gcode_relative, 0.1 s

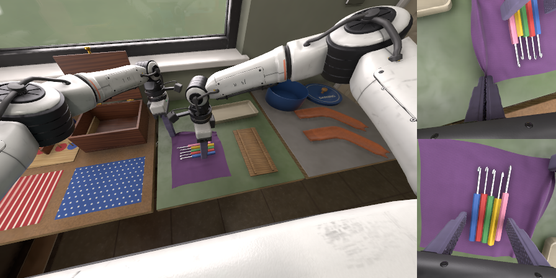R 468 -45 26, 0 0 -100, 100 2 0, 76. L 567 76 24, -21 -10 -97, -98 3 21, 2. Base. Head -10 52. Camera 144 -13 495, 61 -11 -79, -17 -98 0

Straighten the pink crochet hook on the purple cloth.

T1 G91 G1 X-0.1 Y0.5 Z-4.1
T2 G91 G1 X0.0 Y0.0 Z0.0 A0.0 B0.0 C0.0 S0.0
